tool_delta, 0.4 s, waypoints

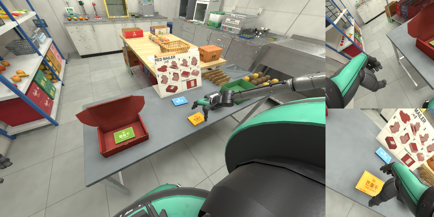R 248 521 452, 2 100 -2, -49 3 87, 96, tips 15 -11 123, 21 105 124, 4 105 125, -13 105 121, -27 100 105. L -507 408 88, 18 98 7, 46 -2 -89, 36, tips 15 -21 124, 21 -72 125, 4 -73 125, -13 -73 122, -27 -75 110. Base. Head -28 44. Camera 590, 2 73 68, 100 -3 0

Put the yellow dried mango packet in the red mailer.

R499501555500500500500t500499500i500501500m500502500r500501500l499504498 L500500500t500500500m500501500r499500500l500500500 B500500500
